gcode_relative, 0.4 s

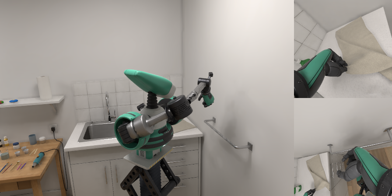R 180 352 1311, -71 45 -54, 70 38 -60, 21, tips 15 22 124, 15 72 125, 6 44 74, -10 40 66, -22 39 60. L -376 523 984, 2 3 -100, -17 -99 -3, 0, tips 16 -41 125, 23 -55 127, 6 -42 121, -12 -47 121, -28 -49 109. Camera 705 -942 1689, -59 77 -24, 80 60 -5

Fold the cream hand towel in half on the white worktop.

T1 G91 G1 X0.0 Y0.0 Z0.0 A0.0 B0.0 C0.0 S20.8
T2 G91 G1 X-20.4 Y6.8 Z21.7 A0.2 B3.0 C-3.7 S0.0
